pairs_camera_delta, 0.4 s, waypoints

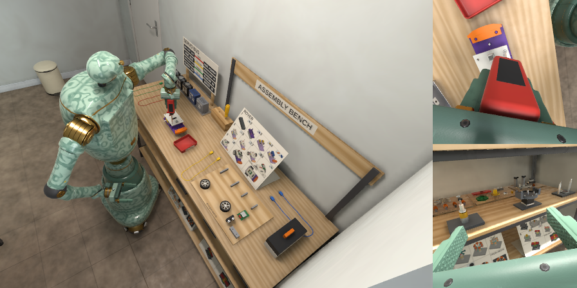R -512 298 1427, 98 6 16, 9 61 -79, 110. L -286 -239 1480, -9 67 74, -99 -3 -10, 42. Base. Camera 2033, 9 -67 -74

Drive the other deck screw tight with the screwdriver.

R: position x=+0 y=+0 z=+0 | L: position x=+0 y=+2 z=+3 rotation rx=-0.2 ry=+0.1 rz=-0.1 grip=-10 | base forward=+0 left=+0 turn_left=+0.0
